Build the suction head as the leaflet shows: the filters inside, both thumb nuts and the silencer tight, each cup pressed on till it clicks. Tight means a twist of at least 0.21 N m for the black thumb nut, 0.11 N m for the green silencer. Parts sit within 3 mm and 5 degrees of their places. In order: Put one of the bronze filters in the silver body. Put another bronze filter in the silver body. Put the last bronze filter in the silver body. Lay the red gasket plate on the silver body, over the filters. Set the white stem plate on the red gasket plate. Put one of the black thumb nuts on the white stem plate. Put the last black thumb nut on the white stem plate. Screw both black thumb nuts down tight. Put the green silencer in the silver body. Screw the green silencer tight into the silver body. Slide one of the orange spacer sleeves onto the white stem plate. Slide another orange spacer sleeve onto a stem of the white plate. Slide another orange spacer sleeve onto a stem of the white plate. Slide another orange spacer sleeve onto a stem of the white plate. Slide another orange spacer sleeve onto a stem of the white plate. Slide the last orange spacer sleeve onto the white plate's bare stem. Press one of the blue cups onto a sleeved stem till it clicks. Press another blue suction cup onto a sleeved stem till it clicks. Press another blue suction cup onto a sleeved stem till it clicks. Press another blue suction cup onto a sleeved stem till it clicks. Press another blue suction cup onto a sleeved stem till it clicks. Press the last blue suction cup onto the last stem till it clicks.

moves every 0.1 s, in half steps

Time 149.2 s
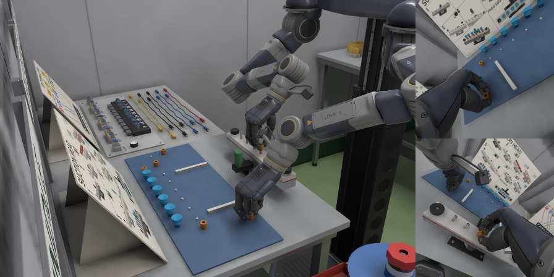C526 R537630499500600501410500457007t515535624i524558625m506555625r490543555l478542551e525610573 L523651446500600501591500543010t515466625i523443626m506440626r490460566l479461560e605563416

R500510502 Lt500500499i500507500m500500499
R500510502 Lt500495498i500503498m500502498
R501510504 Lt501490497i499503498m500504498r500500498l500500498
R501510504 Lt501489497i499501498r500500497l501500497
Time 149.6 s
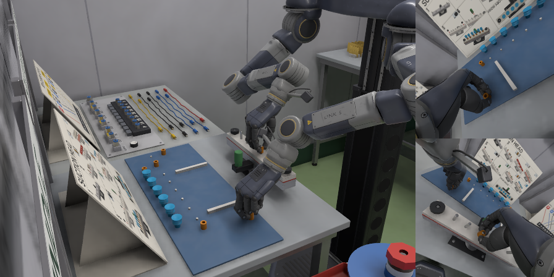C526 R537632499500600501410500457007t515535624i524558625m506555625r490543555l478542551e526611574 L523651446500600501591500543008t515466624i524446626m506441625r490460565l479461559e605563416

Li499502499
Lt501492498i499504498m500505498r500500497l501499497
Lr500500497
Ll500500498
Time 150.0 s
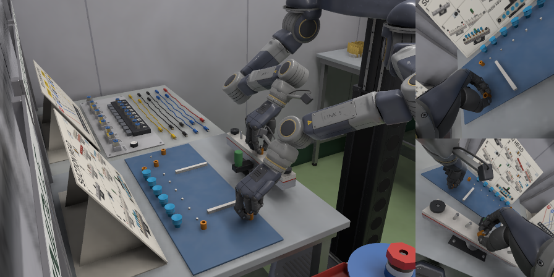C526 R537633499500600501410500457007t515535624i524558625m506555625r490543555l478542551e526611574 L523651446500600501590500543007t515465624i524445625m507441626r490460561l479460555e605563416

Rt499507498i499496499m500496498 Lm499505498r500500497l500500498
R500498502t500502499i500499499m500499499
R500496502t500499500i500501500m500501500 Lr500499497l500499498
R501494504t500498500i500502500m500502500
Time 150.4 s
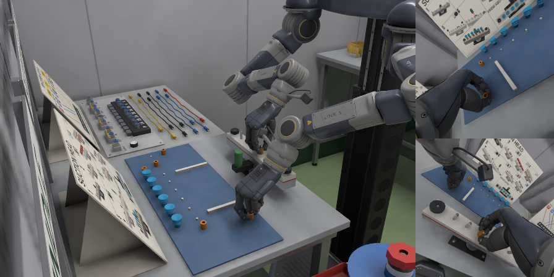C526 R537633499500600501410500457009t515534624i525558625m506556625r490543555l478542551e526611574 L523651446500600501591500543007t516465624i524445625m506441626r490460559l479460553e605563416

R501492504t500497500i500504500m500503500
R496480503t500496500i500504500m500504500e489488494 Lr499499499l500499499
R490466504t500492500i500508500m500511500r500498504l500498504e485482492
R463462510t500495500i499507500r500499503l500499503e482480511
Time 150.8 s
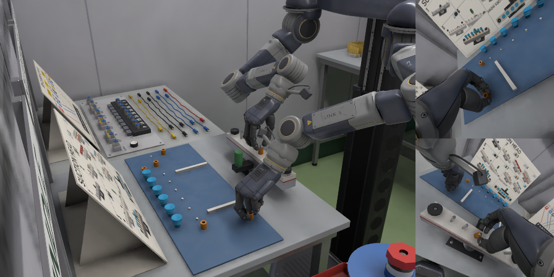C526 R536629500500600501410500457019t515529624i525564625m506562625r490542556l478541551e524609573 L523651446500600501591500543006t516465624i524446625m506441626r490459557l478458552e605563416

R434468515r500498507l501498506e479482534 L500496502r500499499
R412480521t500499500m500502500r500499504l501499503e482486552 L501482504e496484501
R403492524l500500503e490488559 L504464512e498470500
R401502525r500500502l500500502e494490560 L513446530e498464500
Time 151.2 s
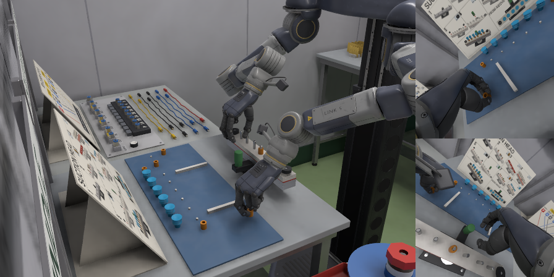C526 R518624503500600501410500457028t515526624i524569625m506568625r490540562l478540556e521605583 L523647447500600501591500543006t516465624i524446625m506441626r490458556l478458552e605560416

R400508523r500500502 L523436551e494462503
R402512523r500500502l500500502 L530438568e487470506
R402514523r500500502 L534442580t499491497m500506497r500499500e477476510
R402518523r500500502l501500501 L537448585t499489497m500507497e468480514
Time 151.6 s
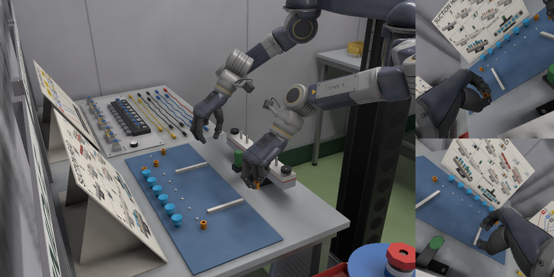C526 R496627508500600501410500457028t515525624i524569625m506568625r490540565l478540559e520604593 L529634460500600501590500543006t516465624i524446625m506441625r490458556l478458551e603553416

R402520523 L537452585i499504499l500500499e460484517
R402524523 L537458587e449488523
R404526522 L537464585t500489496r500500499e440492530
R408528520 L533474578e440498530
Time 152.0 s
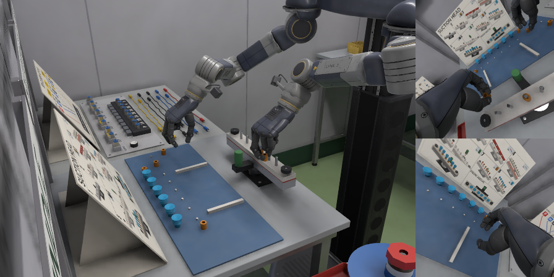C526 R474632513500600501410501457028t515525624i524569625m506568625r490540566l479540559e520601597 L537624479499600500590500543005t516464624i524446625m506441625r490457556l478458551e592550421

R412530519 L527486564
R425530515 L519500543
R443530512 L512508524t499492497i499503499
R464524506 L506508509t499493498i499502499m500506497
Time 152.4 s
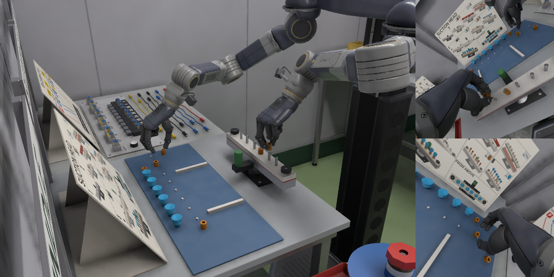C526 R456639516500600501410501457028t515525624i524569625m506568625r490540566l479540559e519600596 L541623489500600501590500543006t516464624i524446625m506441625r490457556l478458550e583552426

R482518503
R494510501
L504498501m500505498r500500501l501500501
hold
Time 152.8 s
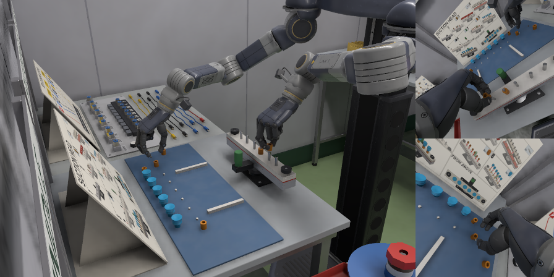C526 R454642517500600500410500457028t515525624i524569625m506568625r490540566l479540559e519600595 L541624489500600501590500543006t516465624i523446625m506441625r490457556l478458551e583552426

hold
hold
hold
R504498499 L502500500
R504498497 L502500498
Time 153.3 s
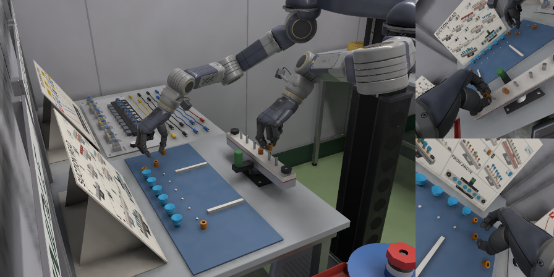C526 R454642517500600500410500457028t515525624i524569625m506568625r490540566l479540559e519600595 L541624489500600501591500543006t516465624i523446625m506441625r490457557l479458551e583552426

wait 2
L502500502
hold
R502506502 L502502502
R504518499 L503504504
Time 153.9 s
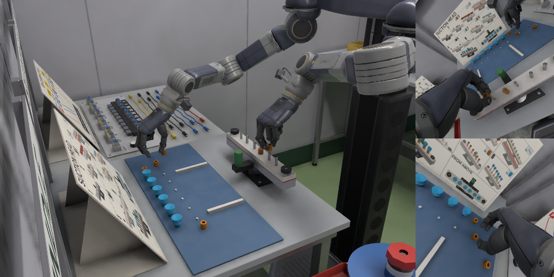C526 R454642516500600500410500457028t515525624i524569625m506568625r490540566l479540559e519601595 L541624489500600501590500543006t516465624i523446625m506441625r490457557l479458551e583553426

R504528499 L503506504t498492498i500501500
R504532499 L502508502
R504530499 L502508500
R504522499 L502508502
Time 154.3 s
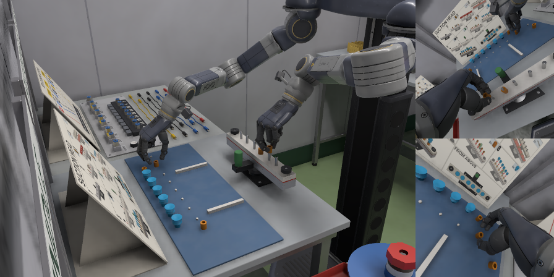C526 R454649516500600500410500457028t515525624i524569625m506568625r490540566l479540559e521603594 L541626489500600501591500542006t515464624i524445625m506441625r490457557l479458551e582554427

R504512501 L502506502
L502502500
hold
R502498500
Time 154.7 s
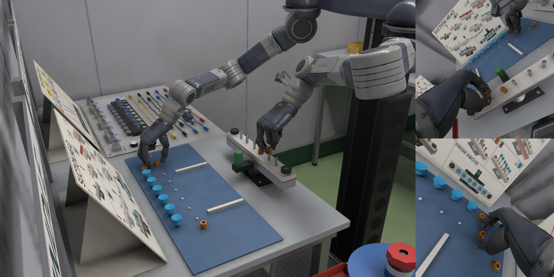C526 R454651516500600500410500457028t515525624i524569625m506568625r490540566l479540559e521604594 L541627489500600501591500543006t515464624i524445625m506440626r490457557l479458551e582555427

hold
Rt500504500i500495500m500495500 L502502500
L502506500
Ri500495500m500495500 L502508500e497498505
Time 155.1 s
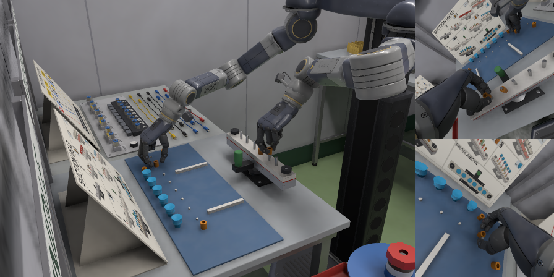C526 R454651516500600500410500457022t515528624i524565625m506565625r490540566l479540559e521604594 L541628489500600501591500542006t515464624i524445625m506440626r490457557l479458551e582555427

Rt500503500i500495500m500495500 L502510502
Rt500503500i500495500m500495500 L502510500
Rt500503500i500495500m500495500 L502510500t500492497m500507497
Rt500503500i500494500m500495500 L504510499
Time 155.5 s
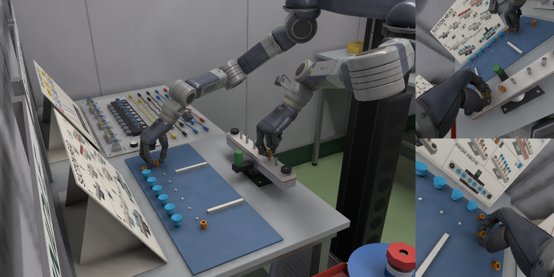C526 R454651516500600500410500457013t515531624i524559626m506559625r490540566l479540559e521604594 L541630489500600501591500543006t515465624i524445625m506441625r490457557l479458551e581556427

Rt500503500i500495500m500495500 L504510499
Rt500499500i500494500m500499500 L502508500
Rt500504499i500498499m500498499 L502508500
Rt500509498i499497498m500497498r500500498l500500498 L502508502
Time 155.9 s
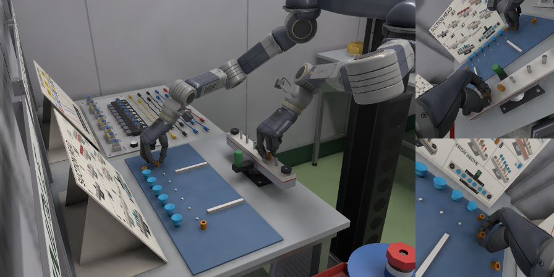C526 R454651516500600500410500457010t515531624i524555626m506557626r490540566l479540559e521604594 L542632489500600501591500543006t516465624i524445625m507441625r490457557l479458551e581557427

Rt501510497i499499498r500500497
Rt501510498i499497499m499496498l500500497
Ri499496499m499495498r500500497
Rt500508498i499495499r500500497l501500498
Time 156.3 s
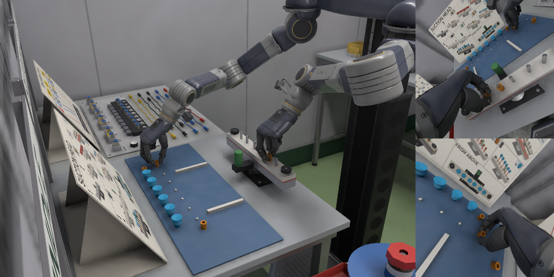C526 R454651516500600500410500457009t515533624i524557626m506557625r490540563l479540556e521604594 L542633489500600501590500543006t516464624i524445625m507441625r490457557l479458551e581558427

Rr500500497l501501498 L502498500t500496499i500501500m500503499
Lt500501500i500501500m500501500
Ri499495498r500500497l500500498 L502496500t500502500i500498500m500498500
L502494502t500503500i500497500m500497500
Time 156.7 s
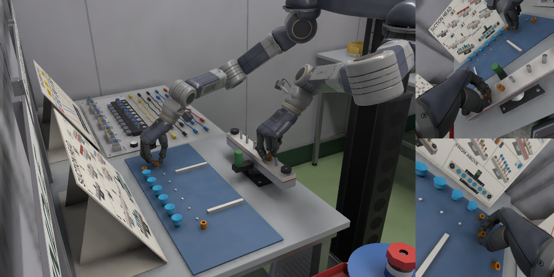C526 R454651516500600500410500457008t515533624i524556626m506557625r490540560l479540554e521604594 L541632489500600501591500543009t516466624i524445626m507440626r490457557l479458551e581557427

R504490501r500501497l500500498e494492503 L502486500t500503500i500495500m500496500
R508472501e491486506 L501472494t500507500i500489500m500493500r500501502l500501501
R528456497 L494464475i500489500r500502503l500502504
R560448494i499496499r499501499l500501499 L481464444t499505500r500501503l500501503
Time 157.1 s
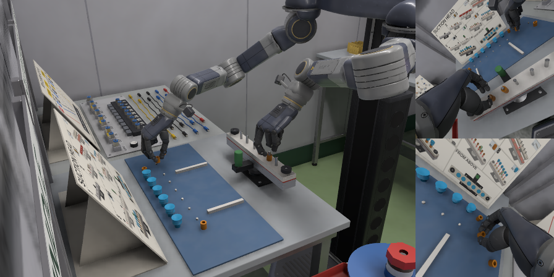C526 R457646516500600500410500457008t515533624i524555625m506557625r491541557l479540552e520603596 L541627487500600501591500543023t516472624i524435626m507433626r490458558l478459553e584554425

R584448492 L472472418i500497500r500501506l501501506e579460462
R597452488t501510497m500495498r499502499 L466486406e580468466
R601456487t501511497i499494498m500494498 L459498403r500501505e567484477
R606462488t501512496m500494497 L454508406r500500502e554496481
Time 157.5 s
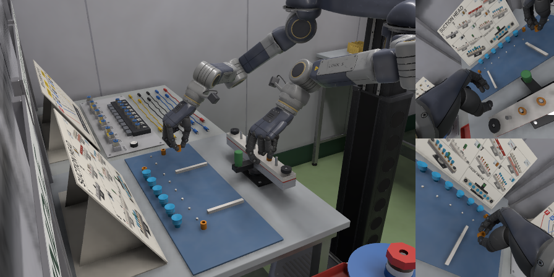C526 R476635513499600500410499457008t515533624i524556626m506557626r490543556l478541551e523605598 L533624468500600501590499543027t515475624i524432626m507432626r490459565l479461559e601547418

R606466488 L447512412l500500501e529504491
R607468488 L439518417r500500501e511510494
R609470488 L433522426e486518502
R609472488 L425526438e467526508
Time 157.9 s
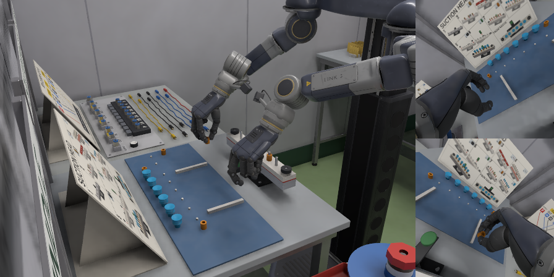C526 R497628511499600500410499457008t515533624i524555626m506557625r490543556l478541551e524607595 L521627451500600501591499543028t515475624i524432626m507432626r490460566l479461559e604549417

R609474488 L419532451e455532512
R609478488 L414536460e441536520
R602484489 L418538471e437540525
R590492491 L432538483e443540526
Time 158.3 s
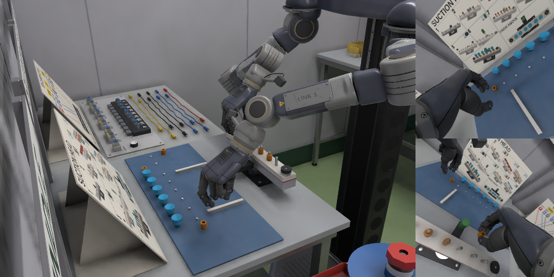C526 R522623508499600500410499457008t515534624i524555626m506557625r490543556l478541551e523608585 L501636439501600501591499542028t515475624i524432626m507432626r490460566l479461559e593556420

R568500493 L452534492e459532521
R544508497 L473526498
R524508500 L488516502
L496506503
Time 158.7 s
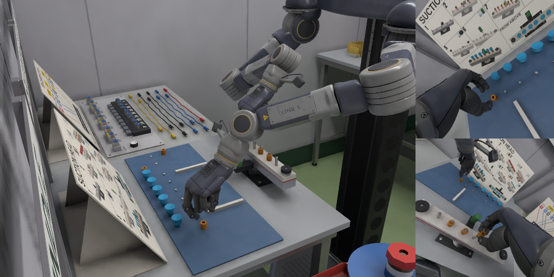C526 R533624507499600500410500457008t515534624i524555626m506557625r490543556l478541551e524609579 L493642437500600501590499543028t515475624i524432626m507432626r490460566l479461559e587561423

R504500501
hold
hold
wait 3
R500500502 L501498504
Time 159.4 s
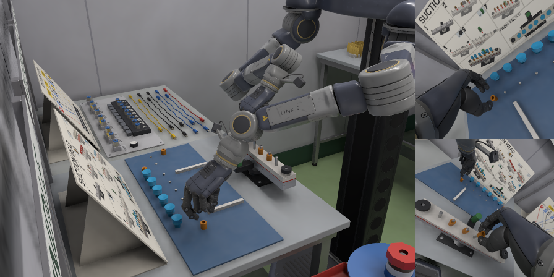C526 R533624507500600501410500457008t515534624i524555626m506557625r490543556l478541551e524609579 L493642437500600501591500543028t515475624i524432626m507432626r490460566l479461559e587561424

L501496504
hold
Rt502511497 L502498502
hold
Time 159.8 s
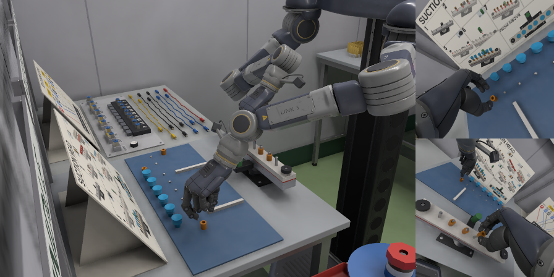C526 R533624507500600501410500457008t516533624i524555626m506557625r490543556l478541551e524609579 L493642438500600501591500543028t515475624i524432626m507432626r490460566l479461559e587561424

L502502502
R500502502t501508498i498495498m500495498 L502512502
R498506500 L500522502
R498506500 L500530502
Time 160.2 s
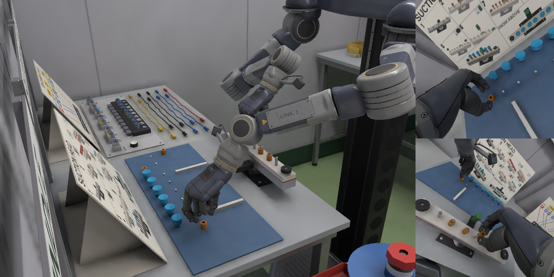C526 R532625507500600501410500457008t516533624i524555626m506556625r490543556l478541551e525610579 L493645438500600501591500542028t515475624i524432626m507432626r490460566l479461559e586563424

R500506502m500496499 L502534500
R502508502 L502526500
R502508502 L502516502
R502508502t500510497 L502508502
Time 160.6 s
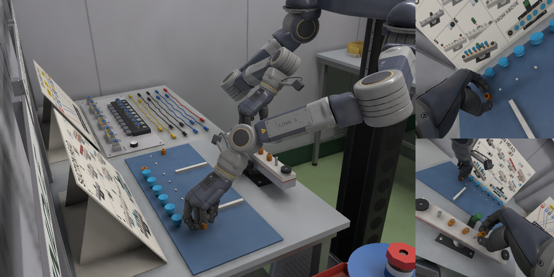C526 R532626507499600500410500457008t516533624i523555625m507556626r490543556l478541551e525610580 L493651438500600501591500543028t515475624i524432626m507432626r490460566l479461559e586567425

Rt500511497m499495498
Rt500512496i499495498m499494497
Rt500511497
hold
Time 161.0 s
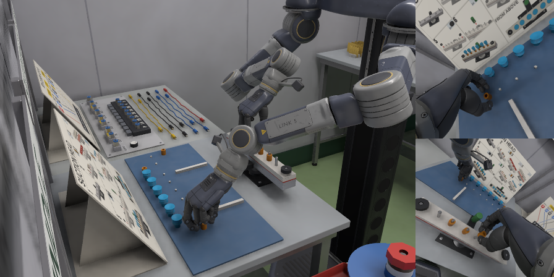C526 R532626507500600500410500457007t516534624i523555625m506557626r490543556l478541551e525610580 L493651437500600501591500543028t515475624i524432626m507432626r490460566l479461559e586567425

R504498501
R504494501
R504496501
R506498501t499507498i499497499m500495498
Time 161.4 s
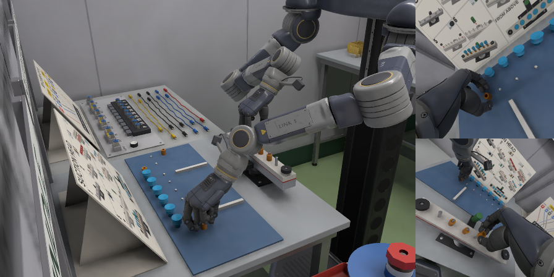C526 R533626507500600501410500457007t516534624i523555625m506557626r490543556l478541551e525610580 L493651437500600501591500543028t515475624i524432626m507432626r490460566l479461559e586567425

R506500501
R504504501e496496503
R502508502
R500508502
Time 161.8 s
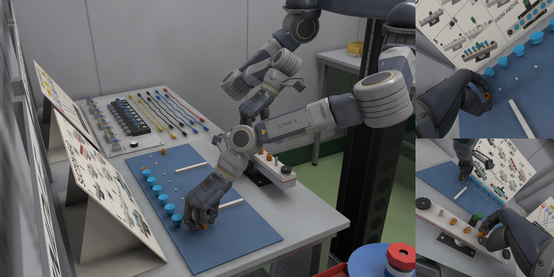C526 R533627507500600500410500457008t516533624i523555625m506557626r490543556l478541551e525610580 L493651437500600501591500543028t515475624i524432626m507432626r490460566l479461559e586567425

hold
R502502502
hold
hold
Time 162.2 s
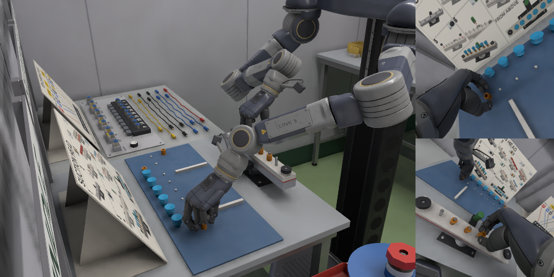C526 R533628507500600501410500457008t516533624i523555625m506557626r490543556l478541551e525610580 L493651437500600501591500543028t515475624i524432626m507432626r490460566l479461559e586567425

Lt500496500i500505500m500505500
R502502502 Lt500495500i500506500m500506500
R502506502 Lt500495500i500506500m500506500
R500510502 Lt500496500i500506500m500506500
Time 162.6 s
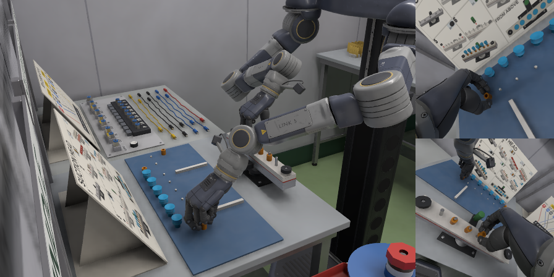C526 R533629507500600501410500457008t516533624i523555625m506557626r490543556l478541551e525611581 L493651437500600501591500543017t515470624i524438626m507438626r490460566l479461559e586567425

R500510502 Lt500496500i500506500m500506500
R502510502 Lt500496500i500506500m500506500
R502510502 Lt500495500i500506500m500506500
R500510502 Lt500501500i500506500m499501499
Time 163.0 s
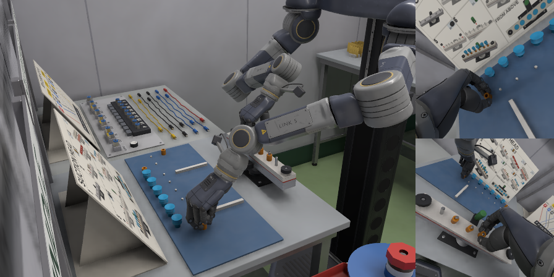C526 R533631506500600501410500457008t516533624i523555625m506557626r490543556l478541551e526612582 L493651437500600501591500543009t515468625i524444626m507443627r490460566l479461559e586567425

R500510502 Lt500496499i499502499m499503498
R500510502 Lt501491497i499503498m499505497r500500498l500500499
R501508504 Lt501488497r500500497l500500497
R503504504t498508497i500497499 Lt501490497
